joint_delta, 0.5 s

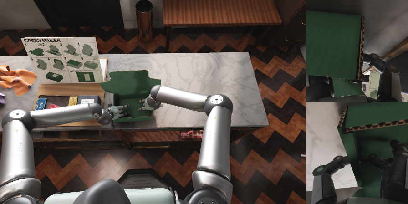R joints 81 25 -114 86 -51 -19 59, 593 -118 880, 27 5 -96, 0 100 5, 8, tips 0 -16 129, 23 78 145, 0 10 131, -23 83 144. L joints 75 29 -113 97 -42 -42 57, 575 110 873, 50 -5 -87, 0 100 -6, 8, tips 0 14 129, 23 -79 145, 0 -12 131, -23 -86 141. Torso joints 866. Base. Camera 156 -100 1940, 40 -2 -92, -4 -100 1

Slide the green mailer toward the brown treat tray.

R500500500501500500500525t500489500i500521487m500514500r500517487 L500499500499499499501525t500512500i500479487m500488500r500488492 B500500500
